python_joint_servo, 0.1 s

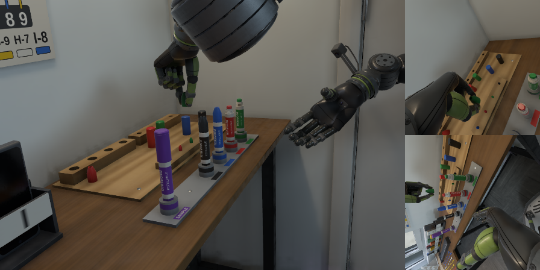R joints -22 11 -36 110 49 -37 76, 232 113 840, -6 100 8, 61 10 -79, 96, tips 15 -12 123, 21 106 124, 4 106 125, -13 107 122, -28 104 102. L joints 20 53 -36 116 33 -64 36, 452 248 872, 1 0 -100, -98 17 -1, 6, tips 15 -31 124, 16 -60 125, 7 -45 63, -10 -43 56, -22 -42 51. Torso joints 477. Camera -161 775 1045, 70 -65 -30, -70 -71 -6
right.servo_j([-0.385, 0.195, -0.623, 1.927, 0.862, -0.649, 1.329])
right.gripper.move(0.096)
right.move_thumb(0.015, -0.012, 0.123)
right.move_index(0.021, 0.106, 0.124)
right.move_middle(0.004, 0.106, 0.125)
right.move_ring(-0.013, 0.107, 0.122)
right.move_little(-0.028, 0.104, 0.102)
left.servo_j([0.343, 0.920, -0.631, 2.023, 0.572, -1.123, 0.631])
left.gripper.move(0.006)
left.move_thumb(0.015, -0.031, 0.124)
left.move_index(0.016, -0.060, 0.125)
left.move_middle(0.007, -0.045, 0.063)
left.move_ring(-0.010, -0.043, 0.056)
left.move_little(-0.022, -0.042, 0.051)
torso.move(0.477)

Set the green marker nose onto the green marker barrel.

right.servo_j([-0.385, 0.195, -0.623, 1.927, 0.861, -0.649, 1.329])
left.servo_j([0.354, 0.825, -0.654, 2.098, 0.440, -1.287, 0.768])
left.gripper.move(0.000)
left.move_thumb(0.016, -0.040, 0.121)
left.move_index(0.016, -0.051, 0.122)
left.move_middle(0.007, -0.044, 0.063)
left.move_ring(-0.010, -0.044, 0.056)
left.move_little(-0.021, -0.042, 0.051)
